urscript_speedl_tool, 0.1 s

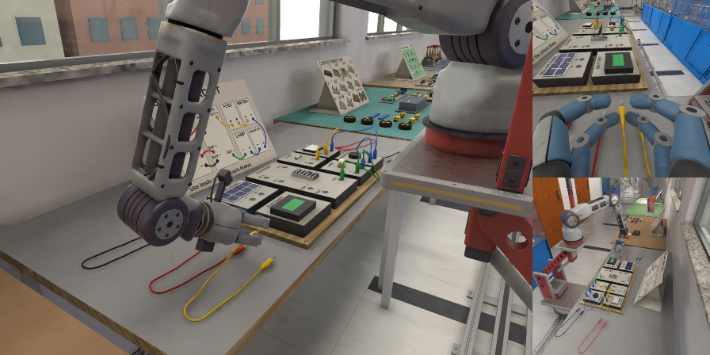R -33 373 669, 52 49 70, 81 -1 -59, 22, tips 18 -20 131, 18 18 128, -18 13 146, -18 -10 144. Base. Camera 451, 0 37 93, 100 1 0

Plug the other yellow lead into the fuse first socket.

speedl(in_tool([0.115, 0.029, -0.051, -0.09, -0.31, 0.00]), a=5)
rq_move(210)
set_thumb([0.000, 0.000, 0.000])
set_index([0.000, 0.000, 0.000])
set_middle([0.000, 0.000, 0.000])
set_ring([0.000, 0.000, 0.000])
set_base([0.000, 0.000, 0.00])
